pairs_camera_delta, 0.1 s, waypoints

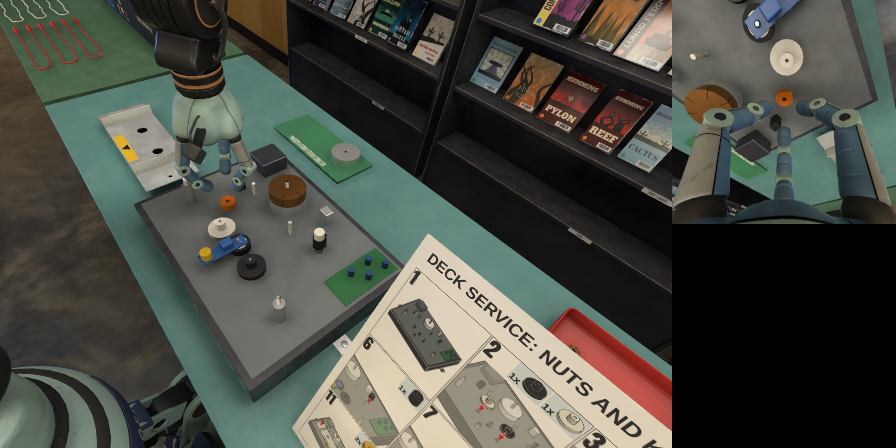R -177 -73 559, -6 66 75, -90 -37 25, 33, tips 0 -24 147, 21 12 147, -21 12 146. Base. Camera 1295, 6 -66 -75

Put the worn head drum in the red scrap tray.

position x=+4 y=-8 z=-8 rotation rx=-0.6 ry=+6.1 rz=+6.9 grip=+9 thumb thumb_x=+0 thumb_y=-5 thumb_z=+0 index index_x=+5 index_y=+2 index_z=+0 middle middle_x=-4 middle_y=+2 middle_z=+0 | base forward=+0 left=+0 turn_left=+0.0
